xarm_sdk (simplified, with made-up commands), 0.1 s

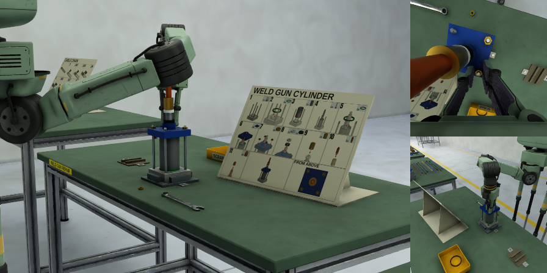R 691 103 172, -10 -10 -99, -27 96 -7, 18. Base. Camera -193 -1353 408, 56 81 -17, 82 -57 0
arm.set_servo_cartesian([690.9, 102.8, 172.2, -175.9, -6.9, -164.9])
arm.set_gripper_position(130)
base.move(0.0, 0.0, 0.0)

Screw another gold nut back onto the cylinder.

arm.set_servo_cartesian([690.8, 102.7, 171.3, -175.6, -7.2, -165.4])
arm.set_gripper_position(66)
base.move(0.1, 0.0, 0.0)
